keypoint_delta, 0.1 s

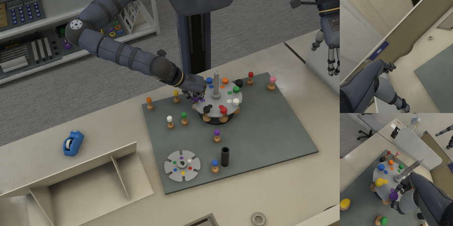R 1 917 819, 3 100 1, 98 -3 21, 10, tips 15 30 124, 15 64 125, 7 45 63, -10 42 56, -22 41 51. L 405 743 784, 0 100 0, -21 0 98, 96, tips 15 12 123, 21 -106 124, 4 -106 125, -13 -107 122, -28 -104 102. Camera 1045, -8 77 63, 99 10 0

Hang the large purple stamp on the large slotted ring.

R499509501509500501490501497t501514496i502487496m500500500r500500500l501499500 L500500500
